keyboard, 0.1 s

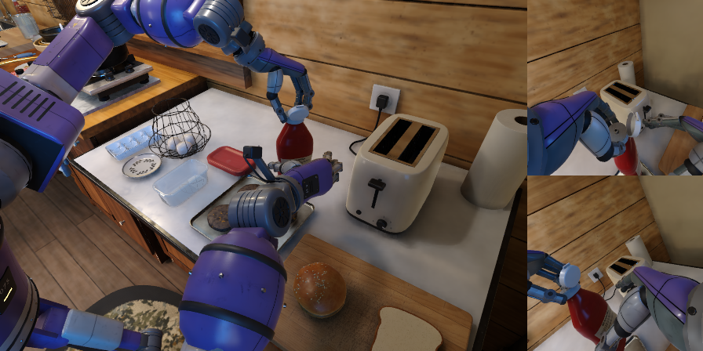R 50 382 477, -13 42 90, 99 0 14, 96, tips 15 -12 123, 21 106 124, 4 106 125, -13 107 122. L 40 310 547, 13 95 -28, -90 0 -44, 31, tips 14 -24 124, 20 -71 125, 4 -69 125, -12 -64 122. Camera 613, -5 65 76, 100 7 0

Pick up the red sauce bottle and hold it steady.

R> a1 f5 w10 L> x15
